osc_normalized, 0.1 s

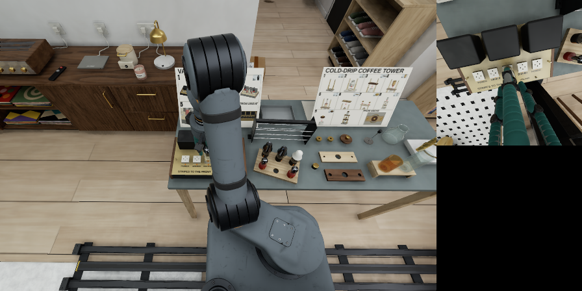R 416 218 153, 1 0 -100, 53 -85 0, 46. Base. Camera 9 169 830, 53 1 -85, 1 -100 0

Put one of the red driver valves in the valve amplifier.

[0.002, 0.003, 0.058, 0.000, 0.000, 0.000, 0.28, 0.000, 0.000, 0.000]
